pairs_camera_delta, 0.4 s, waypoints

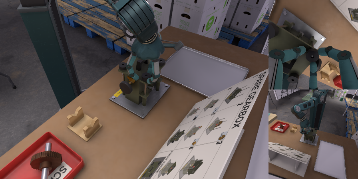R 40 -45 628, -1 71 70, -50 60 -62, 38, tips 0 -29 151, 18 11 150, -28 16 153. Base. Camera 571, 1 -71 -70

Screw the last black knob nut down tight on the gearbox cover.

position x=+0 y=-3 z=+1 rotation rx=+0.4 ry=-7.6 rz=-7.5 grip=-7 thumb thumb_x=+0 thumb_y=+2 thumb_z=+0 index index_x=-3 index_y=-2 index_z=-2 middle middle_x=+4 middle_y=-2 middle_z=-2
